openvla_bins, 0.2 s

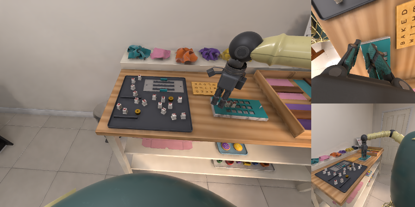R 272 -13 584, 1 68 73, 61 -58 54, 24. Camera 1353, 0 -68 -73

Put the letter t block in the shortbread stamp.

93 135 121 128 168 171 55
